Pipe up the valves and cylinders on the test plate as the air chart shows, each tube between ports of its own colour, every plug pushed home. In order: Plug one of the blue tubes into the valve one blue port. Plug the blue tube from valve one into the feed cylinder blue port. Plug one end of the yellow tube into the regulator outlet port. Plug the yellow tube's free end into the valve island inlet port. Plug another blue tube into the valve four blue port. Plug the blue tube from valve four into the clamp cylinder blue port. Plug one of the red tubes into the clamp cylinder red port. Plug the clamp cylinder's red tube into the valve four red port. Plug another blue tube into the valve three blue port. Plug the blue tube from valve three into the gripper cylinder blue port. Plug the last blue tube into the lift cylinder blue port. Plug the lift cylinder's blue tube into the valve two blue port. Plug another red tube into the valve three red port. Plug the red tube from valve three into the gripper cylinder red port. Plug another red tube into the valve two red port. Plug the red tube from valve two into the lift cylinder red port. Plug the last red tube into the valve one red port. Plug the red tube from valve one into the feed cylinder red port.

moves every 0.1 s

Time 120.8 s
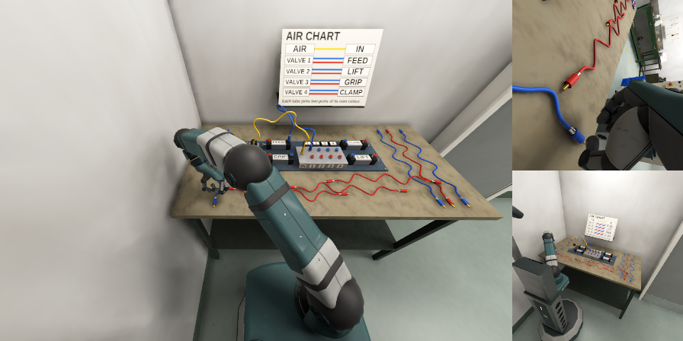C548 R461646345486588455598505479012t518528607i518566608m507543574e500566311 E500549

R496511498500503495500
R500505500500501498500
hold
hold
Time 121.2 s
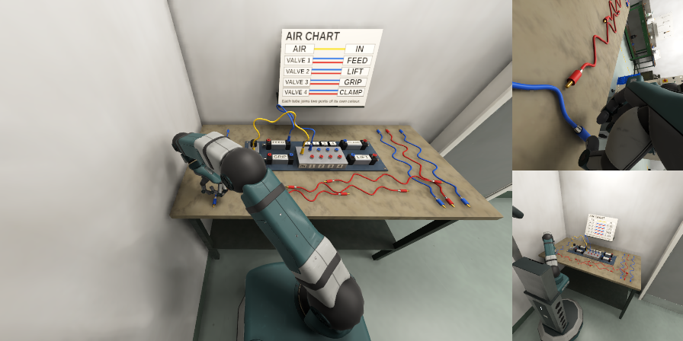C548 R460648345488589456597501477012t518528607i518566608m507543574e497570312 E500549

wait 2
R501499500
hold
R501500500
hold
